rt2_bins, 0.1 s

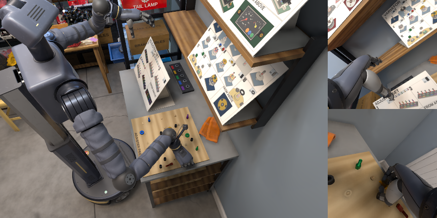R 408 -490 5, 6 1 -100, 17 -99 0, 9, tips 17 30 107, 18 64 108, 6 44 74, -10 42 64, -21 39 60. L 510 45 492, 38 -15 -91, -85 34 -41, 96, tips 15 12 123, 21 -106 124, 4 -106 125, -13 -107 122, -28 -104 102. Base. Camera 74 -769 1082, 33 48 -81, 82 -57 -1

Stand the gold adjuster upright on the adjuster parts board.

0 127 127 128 125 145 128 232 128 128 128 128 128 128 128 128 128 128 128 128 128 128 128 128 128 128 128 128 128 0 128 128 128 128 128 128 128 128 128 128 128 128 128 128 128 128 128 128
